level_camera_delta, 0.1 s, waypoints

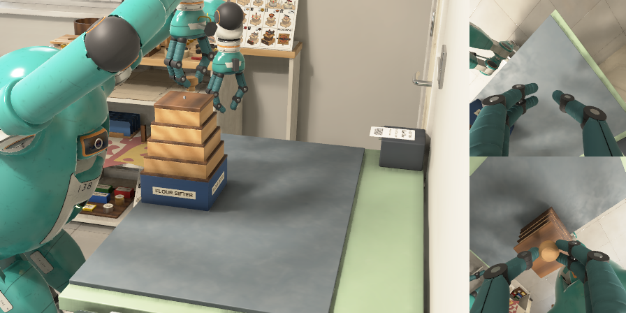R -88 394 1404, 1 100 0, -74 1 -68, 23, tips 0 -21 145, 12 20 147, -12 19 146. L -10 555 1718, 0 100 0, 87 0 49, 21, tips 0 16 146, 12 -23 146, -12 -22 146. Base. Camera 688, 0 38 93, 100 -1 0

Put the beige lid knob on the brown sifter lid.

R487506526500484500485t500510497i500492498m500494498 L500501500500500500499t500499499i500500500m500500500 B500500500
